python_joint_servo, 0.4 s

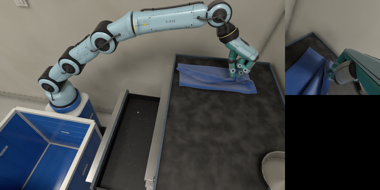R joints 87 50 -5 35 -15 61 4, 250 -938 1034, -21 -4 -98, -5 -100 5, 0, tips 20 46 149, 20 65 151, 7 53 74, -12 51 67, -26 50 60. Camera -335 -696 1529, 62 17 -76, 22 -98 -4
arm.servo_j([1.526, 0.872, -0.090, 0.616, -0.260, 1.068, 0.069])
arm.gripper.move(0.000)
arm.move_thumb(0.020, 0.046, 0.149)
arm.move_index(0.020, 0.065, 0.151)
arm.move_middle(0.007, 0.053, 0.074)
arm.move_ring(-0.012, 0.051, 0.067)
arm.move_little(-0.026, 0.050, 0.060)

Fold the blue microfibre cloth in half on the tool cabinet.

arm.servo_j([1.520, 0.883, -0.094, 0.601, -0.272, 1.079, 0.066])
arm.move_thumb(0.019, 0.060, 0.144)
arm.move_index(0.022, 0.050, 0.145)
arm.move_middle(0.007, 0.053, 0.075)
arm.move_little(-0.025, 0.049, 0.060)
